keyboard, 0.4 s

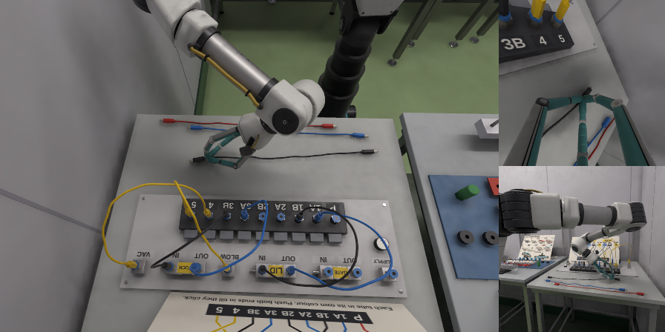R -110 625 326, -72 70 -4, -40 -36 85, 0, tips 0 -5 200, 3 3 200, -4 4 201. Base. Camera 654, -1 90 43, 100 1 0

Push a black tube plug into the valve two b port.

> d1 r16 z8 thumb 0 -2 1 index 1 0 1 middle -2 1 1
